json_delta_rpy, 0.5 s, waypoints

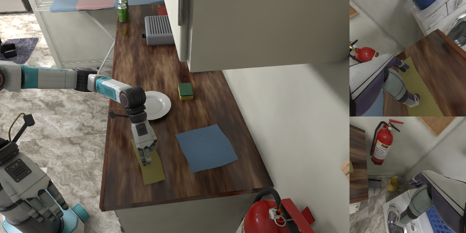R 493 99 232, 0 0 -100, 100 0 0, 93, tips 15 -10 122, 21 103 119, 4 105 123, -13 105 119, -28 101 98. L 481 422 37, 0 3 -100, -86 52 2, 75, tips 15 -3 122, 23 -93 122, 6 -92 123, -9 -31 78, -18 -32 70. Camera 897 81 785, -42 55 -72, 79 61 0

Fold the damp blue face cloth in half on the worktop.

{"right": {"position": {"x": -0.1, "y": 0.3, "z": -0.1}}, "left": {"position": {"x": -0.7, "y": 0.3, "z": -13.3}, "rotation": {"roll": -0.4, "pitch": -0.4, "yaw": 0.1}, "thumb": {"thumb_x": 0.2, "thumb_y": 0.3, "thumb_z": 0.0}, "index": {"index_x": 0.0, "index_y": 0.3, "index_z": -0.3}, "middle": {"middle_x": 0.0, "middle_y": -0.2, "middle_z": 0.0}, "ring": {"ring_x": -0.1, "ring_y": 0.5, "ring_z": -0.7}, "little": {"little_x": 0.4, "little_y": -0.3, "little_z": 0.7}}}
